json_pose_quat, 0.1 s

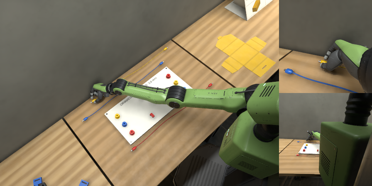R 817 -8 15, 32 49 -81, 91 -41 11, 9, tips 18 29 125, 15 64 126, 7 42 73, -10 40 66. Base. Camera 259 398 1104, 27 -43 -86, -90 -43 -6
{"arm": {"position": [0.817, -0.008, 0.015], "rotation": [0.121, -0.790, -0.531, -0.284], "gripper": 0.009, "thumb": [0.018, 0.029, 0.125], "index": [0.015, 0.064, 0.126], "middle": [0.007, 0.042, 0.073], "ring": [-0.010, 0.040, 0.066]}, "base": [0.000, 0.000, 0.000]}

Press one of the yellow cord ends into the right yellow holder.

{"arm": {"position": [0.822, -0.024, 0.017], "rotation": [0.113, -0.794, -0.522, -0.290], "gripper": 0.025, "thumb": [0.007, 0.029, 0.124], "index": [0.009, 0.089, 0.125], "middle": [0.006, 0.049, 0.080], "ring": [-0.010, 0.040, 0.067]}}
